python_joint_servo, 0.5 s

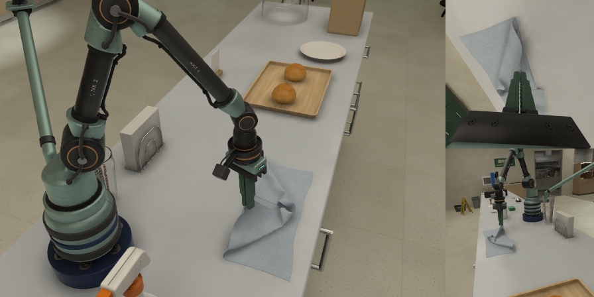R joints 10 16 127 33 -33, 349 -61 76, 8 -1 -100, -39 92 -4, 2. Camera 47 -614 705, 32 73 -60, 92 -40 -1
arm.servo_j([0.172, 0.287, 2.211, 0.567, -0.575])
arm.gripper.move(0.002)

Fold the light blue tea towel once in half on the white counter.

arm.servo_j([0.415, 0.450, 1.950, 0.707, -0.594])
arm.gripper.move(0.000)
